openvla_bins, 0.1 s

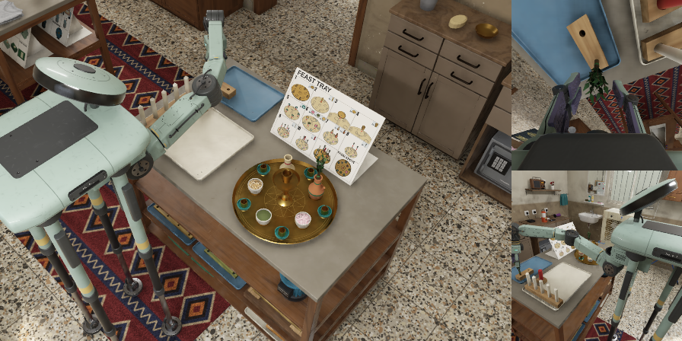R -176 -474 2225, -6 52 85, -93 29 -24, 54. Base. Camera 2377, 1 -63 -78

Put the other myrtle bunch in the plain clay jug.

128 132 133 128 128 128 115 128 128 128
